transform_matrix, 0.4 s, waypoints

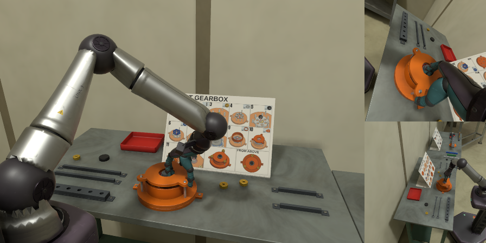R 449 -195 86, 2 1 -100, 44 90 2, 71, tips 16 4 124, 24 89 126, 7 90 126, -10 43 56, -22 41 51. Base. Camera -298 -445 586, 89 29 -36, 30 -95 -1
matrix: -0.899 0.438 0.016 0.449 0.438 0.899 0.011 -0.195 -0.010 0.017 -1.000 0.086; gripper: 0.071; thumb: 0.016 0.004 0.124; index: 0.024 0.089 0.126; middle: 0.007 0.090 0.126; ring: -0.010 0.043 0.056; little: -0.022 0.041 0.051
base: 0.000 0.000 0.000

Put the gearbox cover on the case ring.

matrix: -0.899 0.438 0.016 0.449 0.438 0.899 0.014 -0.194 -0.008 0.020 -1.000 0.086; gripper: 0.083; thumb: 0.016 -0.002 0.124; index: 0.023 0.097 0.126; middle: 0.007 0.096 0.125; ring: -0.010 0.040 0.061; little: -0.021 0.039 0.055
